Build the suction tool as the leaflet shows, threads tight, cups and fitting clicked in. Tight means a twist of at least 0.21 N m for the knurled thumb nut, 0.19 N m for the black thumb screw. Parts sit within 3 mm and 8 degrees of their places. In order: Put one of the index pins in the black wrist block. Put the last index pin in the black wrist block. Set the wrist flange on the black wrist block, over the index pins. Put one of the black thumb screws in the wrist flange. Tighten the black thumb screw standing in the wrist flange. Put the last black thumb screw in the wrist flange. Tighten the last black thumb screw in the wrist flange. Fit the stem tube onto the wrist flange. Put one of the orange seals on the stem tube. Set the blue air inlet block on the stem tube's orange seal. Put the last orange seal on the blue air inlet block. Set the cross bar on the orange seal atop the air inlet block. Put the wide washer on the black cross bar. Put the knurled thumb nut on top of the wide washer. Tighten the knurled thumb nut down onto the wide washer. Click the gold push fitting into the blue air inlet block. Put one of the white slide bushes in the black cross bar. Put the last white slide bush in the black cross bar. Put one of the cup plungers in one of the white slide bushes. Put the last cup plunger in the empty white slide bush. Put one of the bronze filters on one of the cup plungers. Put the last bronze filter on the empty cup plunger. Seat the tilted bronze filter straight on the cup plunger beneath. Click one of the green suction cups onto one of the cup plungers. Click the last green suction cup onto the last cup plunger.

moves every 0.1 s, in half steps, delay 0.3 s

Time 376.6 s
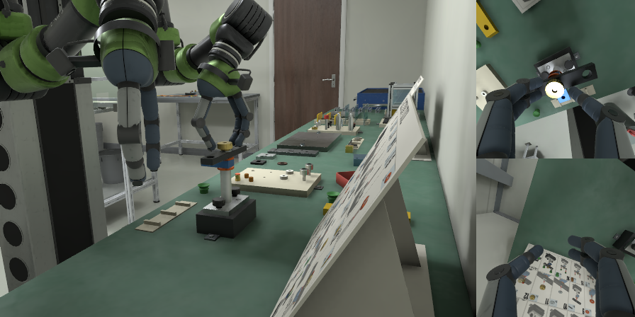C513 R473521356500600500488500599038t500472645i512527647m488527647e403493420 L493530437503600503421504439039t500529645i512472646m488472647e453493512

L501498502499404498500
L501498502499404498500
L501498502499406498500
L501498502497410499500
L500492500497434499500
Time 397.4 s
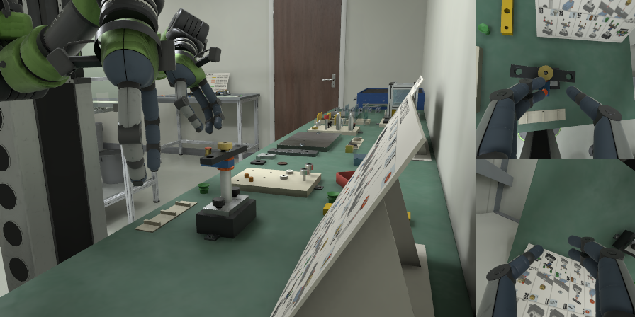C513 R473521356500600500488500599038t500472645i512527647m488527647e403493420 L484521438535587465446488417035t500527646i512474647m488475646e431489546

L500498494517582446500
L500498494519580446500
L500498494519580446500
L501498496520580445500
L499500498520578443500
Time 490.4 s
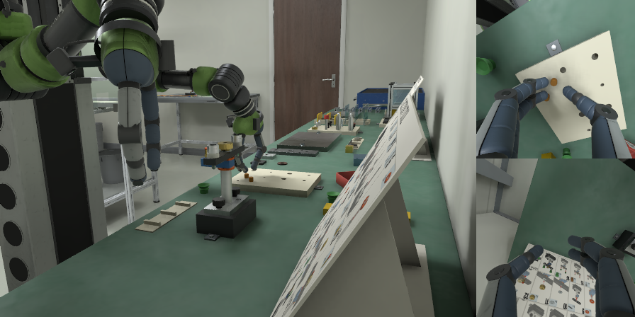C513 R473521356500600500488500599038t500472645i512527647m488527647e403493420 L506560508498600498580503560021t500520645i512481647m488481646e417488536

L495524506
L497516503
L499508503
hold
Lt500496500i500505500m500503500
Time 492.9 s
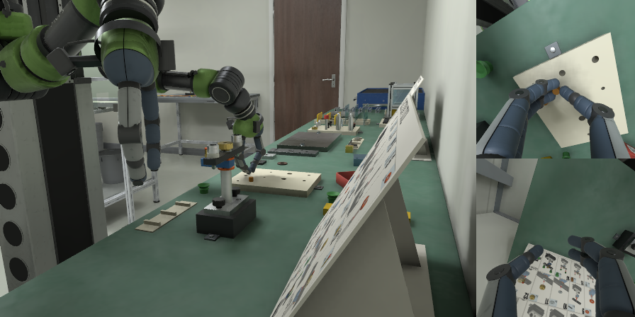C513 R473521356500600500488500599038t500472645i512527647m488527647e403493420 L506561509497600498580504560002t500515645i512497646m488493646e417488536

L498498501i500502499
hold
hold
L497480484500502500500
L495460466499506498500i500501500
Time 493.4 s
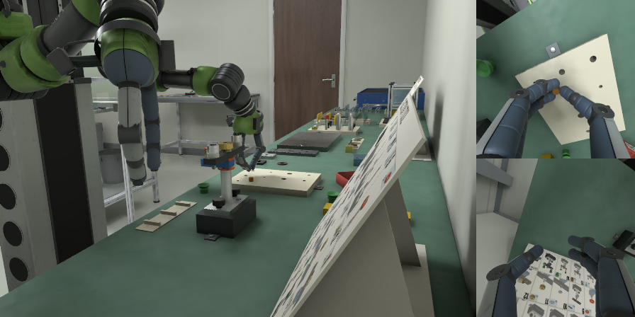C513 R473521356500600500488500599038t500472645i512527647m488527647e403493420 L506560509497600498580504560002t500515645i512498646m488493646e416488536

L493440437499514498500m500503499
L491428417499520498500
L488420401500526500500
L487414393500532500500
L488410388498536501500
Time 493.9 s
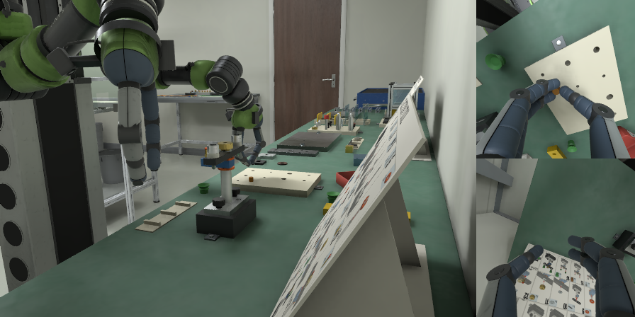C513 R473521356500600500488500599038t500472645i512527647m488527647e403493420 L505554503498600498583503556002t500515645i512498646m488493646e418488538

L489406386498538501500
L488406384498538501500
L486406383498536501500
L482408384498534501500
L481410386498532501500
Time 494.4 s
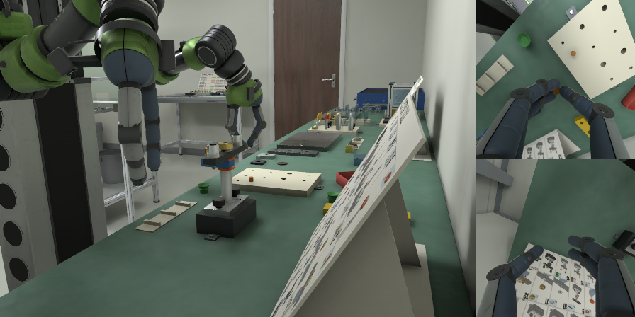C513 R473521356500600500488500599038t500472645i512527647m488527647e403493420 L503537482498600499593502537001t500515645i512498646m488494646e428490539

L481424393498526501500
L482446403498520501500
L487486431
L491516459
L495526483501502502500
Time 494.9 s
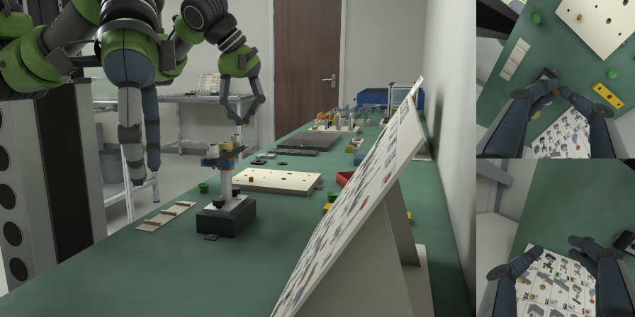C513 R473521356500600500488500599038t500472645i512527647m488527647e403493420 L501520459498600499599502516001t500515645i512498646m488494646e441493528

hold
hold
hold
hold
L497506497495500497500
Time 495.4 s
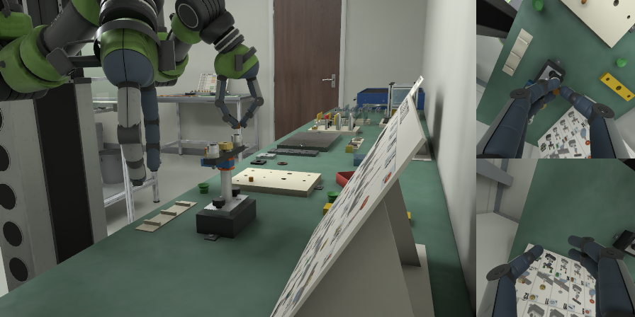C513 R473521356500600500488500599038t500472645i512527647m488527647e403493420 L499522452497600499599503512001t500515645i512498646m488494646e445493522

L494512495492500496500
hold
L496506499
L497506499
L497508499
L500508500
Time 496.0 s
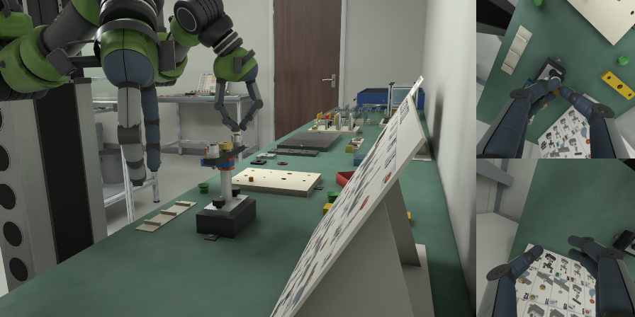C513 R473521356500600500488500599038t500472645i512527647m488527647e403493420 L499523451498600497599502512001t500515645i512498646m488494646e444493524

L500508500
Lt500499500m500501500
L499502503t500501500i500499500m500499500
Lt500502500i500497500m500498500
Lt500504500i500496500m500496500
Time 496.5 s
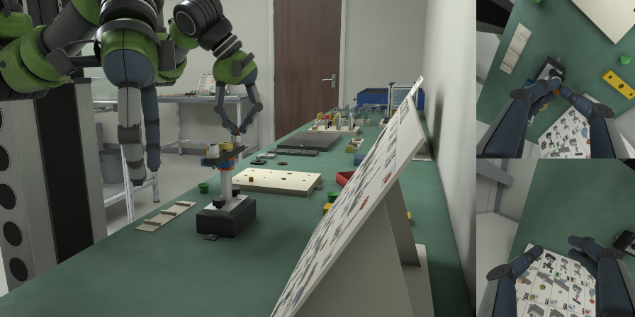C513 R473521356500600500488500599038t500472645i512527647m488527647e403493420 L499525450499600496599502512001t500515645i512498646m488494646e444493524

Lt500505500i500495500m500495500
Lt500507500i500483500m500488500
Lt500504501i500483501m500487500
Lt500500501i500489501
Lm500497501
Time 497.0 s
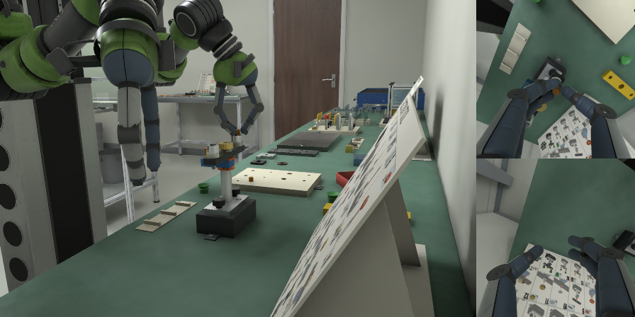C513 R473521356500600500488500599038t500472645i512527647m488527647e403493420 L499525451499600496599502512008t500518645i512495645m488490646e444493524

L498496501t500498500m500501500
L499484503m500502500
L499472503
L499472503
hold
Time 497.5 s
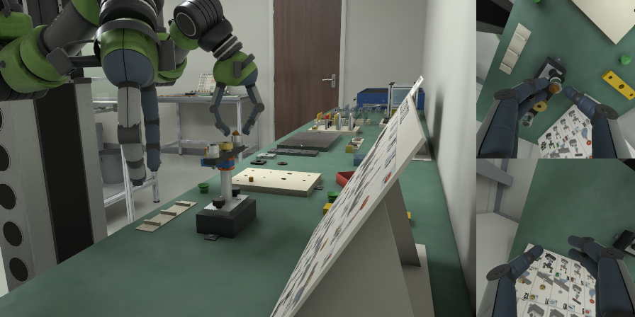C513 R473521356500600500488500599038t500472645i512527647m488527647e403493420 L499525451499600496599502512023t500521646i512481646m488479647e444493524

hold
hold
hold
L500490515
L503488530500498500500
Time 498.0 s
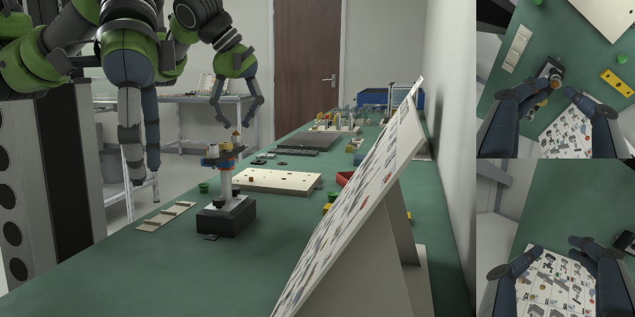C513 R473521356500600500488500599038t500472645i512527647m488527647e403493420 L499521451499600496599502512022t500520646i512481646m488480646e444493523

L507508561502490499500
L510538585502480499500
L516568604503470501500
L519584612501464502500
L519592614501458502500
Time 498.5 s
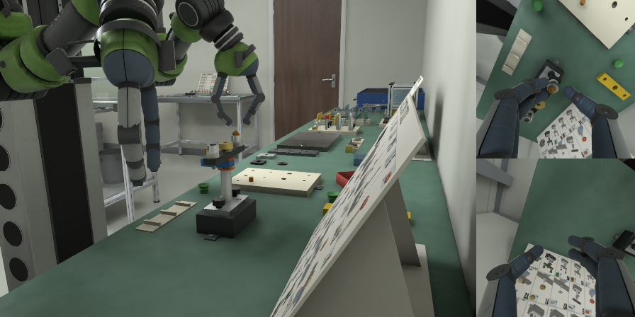C513 R473521356500600500488500599038t500472645i512527647m488527647e403493420 L500521456499600496599502514022t500520646i512481646m488480646e443493525

L518594616503456501500
L518596618503456501500
L517598619503458501500
L517598612503464501500
L517592600503470501500
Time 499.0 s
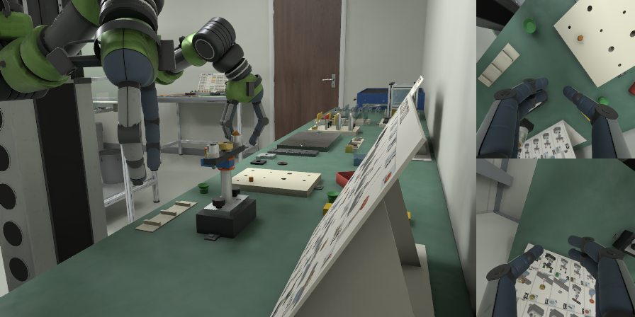C513 R473521356500600500488500599038t500472645i512527647m488527647e403493420 L504538477498600497592503539022t500520646i512481646m488480646e433492536

L512580578502480499500
L508564552502488499500
L503542530
hold
hold
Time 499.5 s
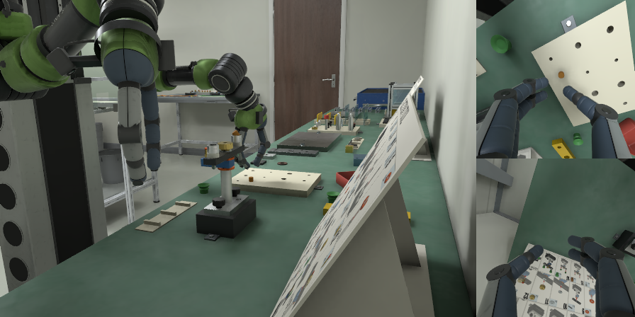C513 R473521356500600500488500599038t500472645i512527647m488527647e403493420 L507556497497600497581504558022t500520646i512481646m488480646e424490537

hold
hold
L499512503500498500500
L501522504
L501530504
L501528502
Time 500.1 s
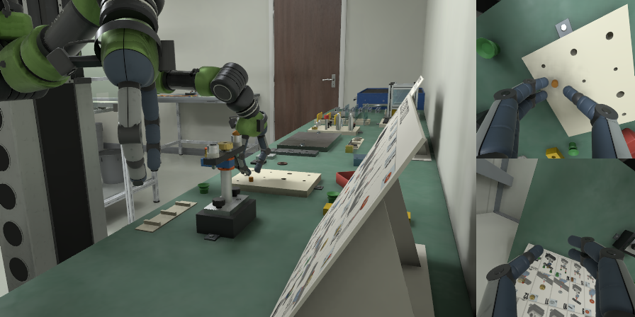C513 R473521356500600500488500599038t500472645i512527647m488527647e403493420 L508560500497600498580504559022t500520646i512481646m488480646e423490536

L501518502
hold
hold
Lt500496500i500504500m500504500
Li500505500m500505500
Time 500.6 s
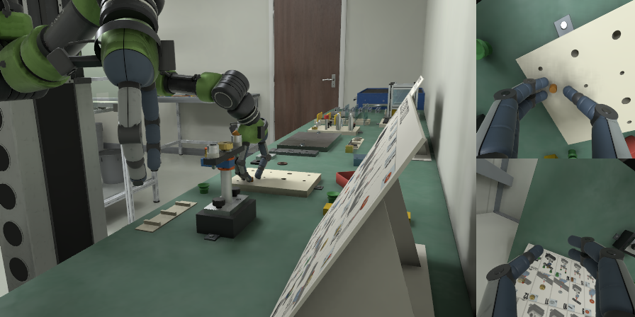C513 R473521356500600500488500599038t500472645i512527647m488527647e403493420 L508565500497600498580504560022t500520645i512481646m488480646e424490535

Lt500496500
L498502501500500500500t500496500i500505500m500505500
Lt500496500i500505500m500505500
Lt500496500i500505500m500505500
Lt500496500i500505500m500505500
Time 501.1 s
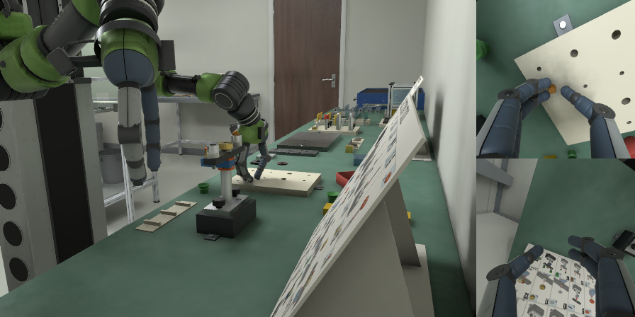C513 R473521356500600500488500599038t500472645i512527647m488527647e403493420 L508565500497600498580503560014t500516645i512485646m488485646e424490535

Lt500496500i500505500m500505500
Lt500496500i500505500m500505500
Lt500501500i500501500m500503500
Lt500497499i500503499m500503499
Lt500496498i500503498m500503498
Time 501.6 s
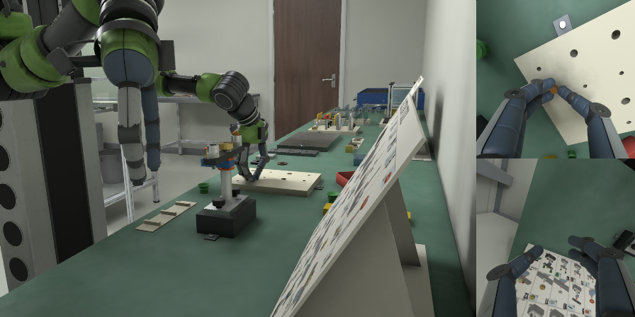C513 R473521356500600500488500599038t500472645i512527647m488527647e403493420 L509565500498600498580503560003t500511645i512491647m488491647e424490535

Lt500495498i500504498m500504498
L498496501
L498488501t500496499
L498476501
L498466501
